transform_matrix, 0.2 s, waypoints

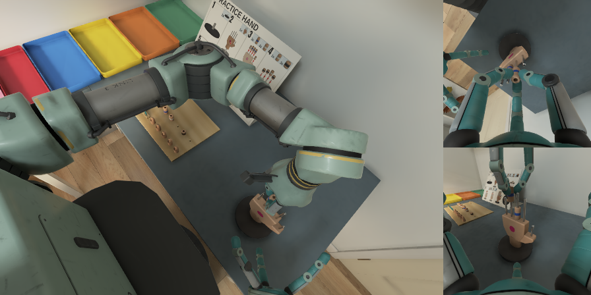R 357 -147 164, 76 64 0, 56 -66 -50, 142, tips 0 -109 127, 96 55 129, -96 55 129. L 419 -72 211, -1 0 -100, 20 98 0, 11, tips 0 12 146, 13 -8 146, -11 -7 146. Base. Camera 199 -54 690, 38 29 -88, 75 -65 11
right matrix: 0.323 0.558 0.765 0.357 -0.382 -0.662 0.645 -0.147 0.866 -0.501 0.000 0.164; gripper: 0.142; thumb: 0.000 -0.109 0.127; index: 0.096 0.055 0.129; middle: -0.096 0.055 0.129
left matrix: -0.979 0.204 -0.005 0.419 0.204 0.979 0.001 -0.072 0.005 -0.001 -1.000 0.211; gripper: 0.011; thumb: 0.000 0.012 0.146; index: 0.013 -0.008 0.146; middle: -0.011 -0.007 0.146
base: 0.000 0.000 0.000

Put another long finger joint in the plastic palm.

right matrix: 0.323 0.558 0.765 0.357 -0.381 -0.663 0.645 -0.147 0.866 -0.499 -0.001 0.164; index: 0.095 0.055 0.129; middle: -0.095 0.055 0.129
left matrix: -0.979 0.203 -0.005 0.420 0.203 0.979 0.001 -0.072 0.005 0.000 -1.000 0.206; gripper: 0.000; thumb: 0.001 0.006 0.143; index: 0.002 -0.003 0.140; middle: -0.003 -0.003 0.142
